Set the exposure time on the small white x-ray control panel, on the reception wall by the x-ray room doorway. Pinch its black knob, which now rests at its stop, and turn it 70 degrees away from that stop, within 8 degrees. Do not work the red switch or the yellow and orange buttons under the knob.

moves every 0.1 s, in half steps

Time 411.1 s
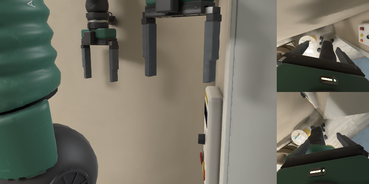C513 R518524373500600500575500434110e465464316 L471539465500600500575500434110e418469407

R498498499 L499498497500500500494
L505506492498498496500
L518518483495496490493
L534534472490494482500
R498496496 L549550462485490474493
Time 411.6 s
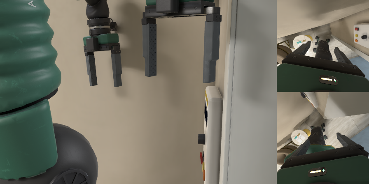C513 R518524373500600500575500434110e465464316 L477545461509599494577489437091e418468407

L557556458483488471500
L557554458483488471494
L556550459483488471500
L555546461482488468493
L555544461482488468500
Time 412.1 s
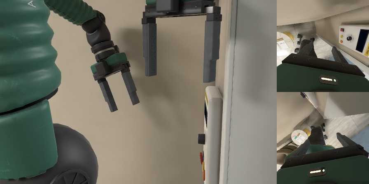C513 R518524373500600500575500434110e465464316 L492559451536591481576459450077e418469409

L553540464482488468494
L552538466482488468500
L551534468482488468493
L548532471484488469500
L546528472484488469494
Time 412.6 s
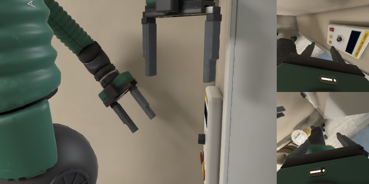C513 R518524373500600500575500434110e465464316 L506570442561574473566433467059e420472415

L545524474482488468500
L544522475482488468497
L542518479481488470500
L540514480481488470500
L539512482482488468500
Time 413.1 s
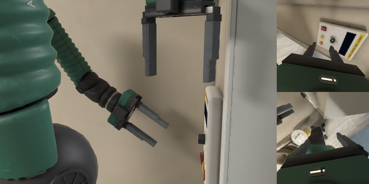C513 R518524373500600500575500434110e465464316 L517576436581549469548413486055e422479428

L537510483484488469500
L536506484484486469500
L535502486482486468500
L533500488482488468500
L531498491484488469500
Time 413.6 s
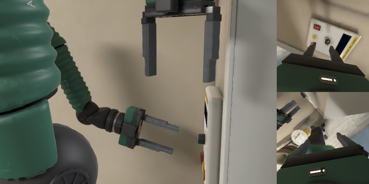C513 R518524373500600500575500434110e464464316 L527578433594520473523403505055e426493442

L525496494485488472500
L519494496487490475500
L515494495488492481500
L511494497492494486500
L505494496495496492500
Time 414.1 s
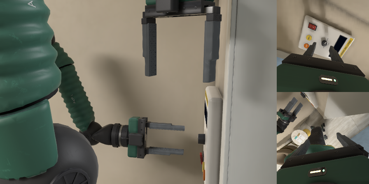C513 R518524373500600500575500434110e464464316 L532577432598501480504401516055e430506450

L502496497498498496500
hold
hold
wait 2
L497496498
L496494495
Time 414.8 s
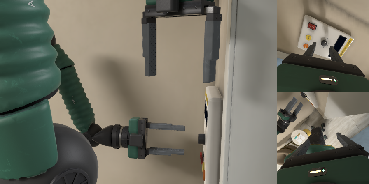C513 R518524373500600500575500434110e464464316 L532577432598500480503402517055e430507450

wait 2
L499496497
hold
L501496498
L514494497
L526492495
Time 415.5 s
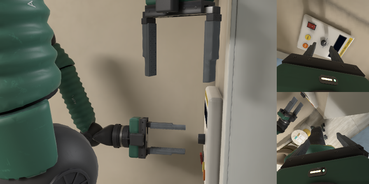C513 R518524373500600500575500434110e464464316 L533576432598500480503402517055e431507450

L538494493
L543494491500500500493
L538494493
L529496492500500500494
L518498494
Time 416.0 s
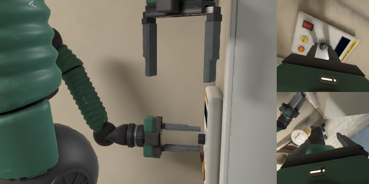C513 R518524373500600500575500434110e464464316 L543576430598500480503402517042e436509448

R497498498 L509498496
hold
L499496497
L498496499502500501477
hold
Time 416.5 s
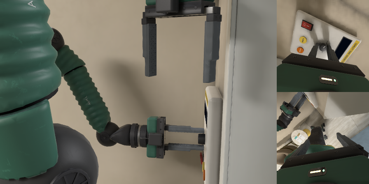C513 R518524373500600500575500434110e464464316 L545576430598500480504401517029e437509448

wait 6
L497498501
hold
hold
L497498501514500497500
L497498501532500494500
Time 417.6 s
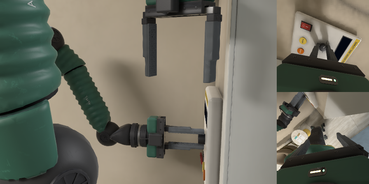C513 R518524373500600500575500434110e464464316 L545576430598500479502400510029e437509447

L497498501551500490500
L497498501564500488500
L497498501570500487500
L497498501571500485500
L497498501571500485500
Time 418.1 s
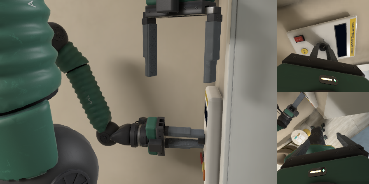C513 R518524372500600500575500434110e465464316 L545576430598500479490413452029e441507444

L497498501571500485500
L497498501562500487500
L497498501551500490500
L497498501538500493500
L497498501526500495500
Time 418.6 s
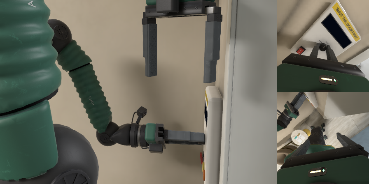C513 R518524372500600500575500434110e465464316 L545576430598500479483447417029e444505440

L497498501514500497500
hold
hold
L497498501500500500526
hold
hold
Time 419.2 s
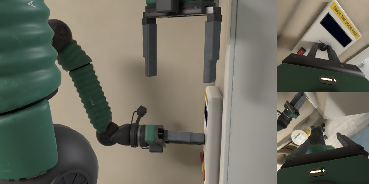C513 R518524373500600500575500434110e465464316 L545576430598500480482450415046e444505439

L497496498
L495496497
L481496500
L465496504
L444496507
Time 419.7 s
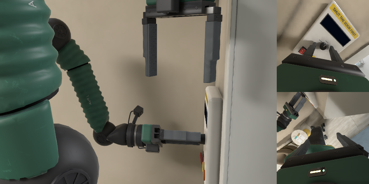C513 R518524373500600500575500434110e464464316 L541576431598500480483450415055e443504440

L429498512
L423496513
L424496512
L437496510
L455498508
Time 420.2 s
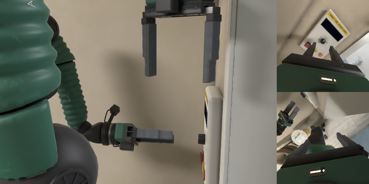C513 R518524373500600500575500434110e465464316 L523576435598501480483450415055e435500443

L476498501
hold
hold
hold
hold
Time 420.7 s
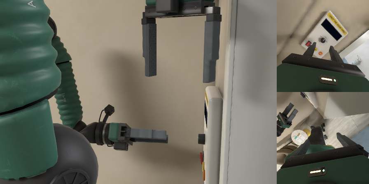C513 R518524373500600500575500434110e465464316 L520576435598500480482450415055e433500444

hold
L499498497
hold
hold
L499496497
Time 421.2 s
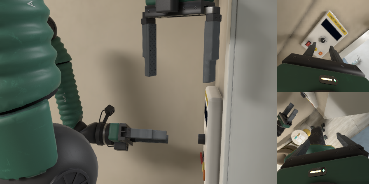C513 R518524373500600500575500434110e465464316 L520576435598500479482450415055e433500444

hold
hold
hold
hold
hold
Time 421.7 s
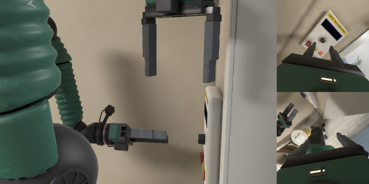C513 R518524373500600500575500434110e465464316 L520576435598500479482450415055e433500444

done
